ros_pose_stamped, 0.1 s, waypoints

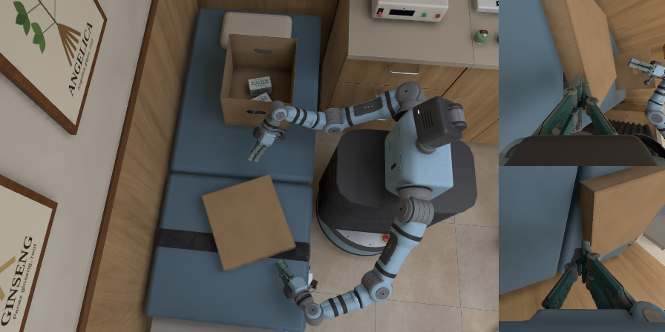R 596 -13 714, 36 56 -75, -30 83 47, 0. L 450 397 652, 52 -72 -46, -4 -55 83, 0. Camera 523 546 2211, 5 -33 -94, -99 -10 -2
right_pose: {position: {x: 0.5961, y: -0.0127, z: 0.7142}, orientation: {x: -0.097, y: 0.931, z: 0.276, w: 0.220}}
right_gripper: {position: 0.0000}
left_pose: {position: {x: 0.4501, y: 0.3975, z: 0.6515}, orientation: {x: 0.846, y: 0.113, z: 0.247, w: 0.459}}
left_gripper: {position: 0.0000}

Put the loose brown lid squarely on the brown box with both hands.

right_pose: {position: {x: 0.5890, y: -0.0052, z: 0.6826}, orientation: {x: -0.209, y: 0.912, z: 0.266, w: 0.231}}
right_gripper: {position: 0.0008}
left_pose: {position: {x: 0.4502, y: 0.3972, z: 0.6516}, orientation: {x: 0.846, y: 0.112, z: 0.247, w: 0.459}}
left_gripper: {position: 0.0003}
